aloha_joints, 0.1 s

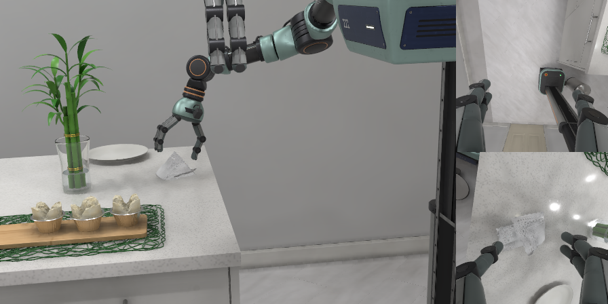R joints -7 62 73 79 -58 -40, 445 -597 988, 34 12 -93, 88 30 36, 93, tips 0 -56 145, 12 54 147, -12 54 147. L joints -6 142 117 -43 63 -71, 410 361 1344, 0 0 -100, 0 -100 0, 126, tips 0 75 145, 12 -74 147, -12 -74 147. Torso joints 906. Camera 485 1097 1415, -10 -96 -25, -99 12 -4
[-0.109, 2.481, 2.050, -0.756, 1.095, -1.247, 1.00, 0.000, 0.075, 0.145, 0.012, -0.074, 0.147, -0.012, -0.074, 0.147, -0.122, 1.074, 1.274, 1.374, -1.020, -0.701, 0.73, 0.000, -0.056, 0.145, 0.012, 0.054, 0.147, -0.012, 0.054, 0.147, 0.906]

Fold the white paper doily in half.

[-0.111, 2.480, 2.048, -0.757, 1.095, -1.248, 1.00, 0.000, 0.075, 0.145, 0.012, -0.074, 0.147, -0.012, -0.074, 0.147, 0.084, 0.897, 1.131, 1.136, -1.141, -0.747, 0.72, 0.000, -0.054, 0.145, 0.012, 0.052, 0.147, -0.012, 0.053, 0.147, 0.906]
